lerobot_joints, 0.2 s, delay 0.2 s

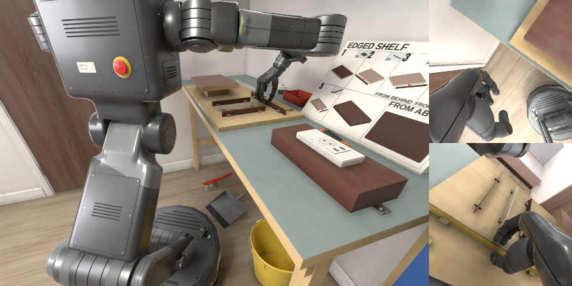R joints 73 75 -79 86 -60 94 70, 357 -417 891, 0 0 -100, -49 87 0, 20, tips 15 29 124, 23 64 125, 6 65 125, -10 40 66, -21 39 60. L joints 94 22 -77 63 87 -105 53, 532 126 1033, -63 -13 -77, -75 -16 64, 18, tips 17 -24 106, 17 -70 108, 7 -43 74, -10 -40 66, -22 -39 60. Torso joints 288. Base. Camera -513 -380 1147, 85 20 -49, 22 -98 -3
{"right_j1.pos": 72.8, "right_j2.pos": 75.0, "right_j3.pos": -79.3, "right_j4.pos": 85.8, "right_j5.pos": -59.9, "right_j6.pos": 93.7, "right_j7.pos": 70.0, "right_grip.pos": 21, "right_thumb_x.pos": 15.0, "right_thumb_y.pos": 29.2, "right_thumb_z.pos": 124.2, "right_index_x.pos": 23.4, "right_index_y.pos": 63.9, "right_index_z.pos": 125.1, "right_middle_x.pos": 6.3, "right_middle_y.pos": 64.8, "right_middle_z.pos": 125.3, "right_ring_x.pos": -9.7, "right_ring_y.pos": 40.5, "right_ring_z.pos": 65.9, "right_little_x.pos": -20.9, "right_little_y.pos": 39.4, "right_little_z.pos": 59.6, "left_j1.pos": 94.5, "left_j2.pos": 22.0, "left_j3.pos": -76.6, "left_j4.pos": 62.8, "left_j5.pos": 87.4, "left_j6.pos": -105.0, "left_j7.pos": 52.8, "left_grip.pos": 18, "left_thumb_x.pos": 17.0, "left_thumb_y.pos": -24.0, "left_thumb_z.pos": 106.5, "left_index_x.pos": 17.2, "left_index_y.pos": -70.1, "left_index_z.pos": 107.8, "left_middle_x.pos": 6.5, "left_middle_y.pos": -43.2, "left_middle_z.pos": 74.0, "left_ring_x.pos": -9.9, "left_ring_y.pos": -40.0, "left_ring_z.pos": 65.9, "left_little_x.pos": -21.7, "left_little_y.pos": -38.9, "left_little_z.pos": 59.5, "t1.pos": 287.8, "forward.pos": 0.0, "left.pos": 0.0, "turn_left.pos": 0.0}

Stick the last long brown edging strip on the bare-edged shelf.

{"right_j1.pos": 72.8, "right_j2.pos": 74.9, "right_j3.pos": -79.3, "right_j4.pos": 85.8, "right_j5.pos": -59.9, "right_j6.pos": 93.7, "right_j7.pos": 70.1, "right_grip.pos": 9, "right_thumb_x.pos": 15.1, "right_thumb_y.pos": 35.6, "right_thumb_z.pos": 124.3, "right_index_x.pos": 23.5, "right_index_y.pos": 58.1, "right_index_z.pos": 125.2, "right_middle_x.pos": 6.3, "right_middle_y.pos": 57.2, "right_middle_z.pos": 125.4, "right_ring_x.pos": -9.8, "right_ring_y.pos": 40.5, "right_ring_z.pos": 66.0, "right_little_x.pos": -20.5, "right_little_y.pos": 39.4, "right_little_z.pos": 59.6, "left_j1.pos": 94.5, "left_j2.pos": 22.0, "left_j3.pos": -76.6, "left_j4.pos": 62.8, "left_j5.pos": 87.4, "left_j6.pos": -105.0, "left_j7.pos": 52.8, "left_grip.pos": 18, "left_thumb_x.pos": 17.4, "left_thumb_y.pos": -24.2, "left_thumb_z.pos": 106.4, "left_index_x.pos": 16.4, "left_index_y.pos": -69.7, "left_index_z.pos": 108.2, "left_middle_x.pos": 6.5, "left_middle_y.pos": -43.2, "left_middle_z.pos": 73.2, "left_ring_x.pos": -9.9, "left_ring_y.pos": -40.0, "left_ring_z.pos": 65.5, "left_little_x.pos": -21.5, "left_little_y.pos": -38.8, "left_little_z.pos": 59.6, "t1.pos": 287.8, "forward.pos": 0.1, "left.pos": -0.1, "turn_left.pos": 0.0}
